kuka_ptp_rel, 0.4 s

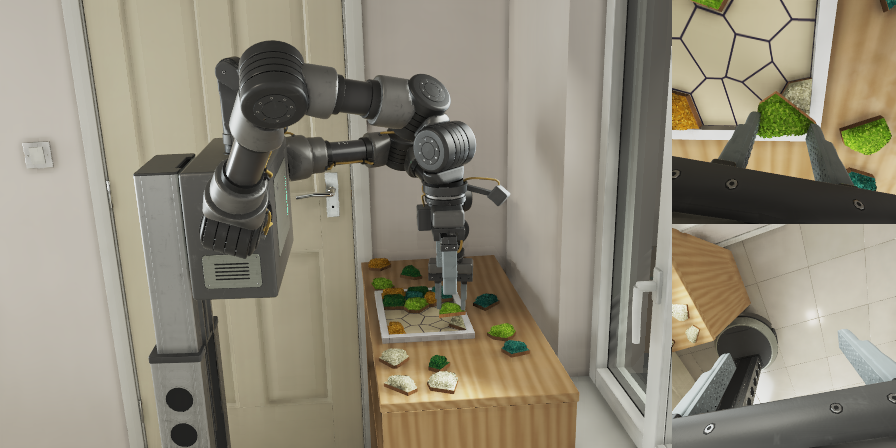R joints -18 143 17 105 -62 45 134, 449 -447 432, 0 0 -100, 0 -100 0, 110. L joints 90 29 -114 96 -67 -2 57, 521 238 77, 0 1 -100, 99 -15 0, 50. Torso joints 762. Base. Camera 344 -1633 895, -6 95 -30, 100 4 -5

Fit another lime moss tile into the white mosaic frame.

R: PTP_REL {A1 0.06, A2 -0.12, A3 -0.12, A4 -0.01, A5 -0.01, A6 -0.04, A7 -0.14}
L: PTP_REL {A1 -1.18, A2 -2.49, A3 -0.50, A4 -0.92, A5 0.91, A6 -0.59, A7 -4.85}
L: GRIP(37.7)
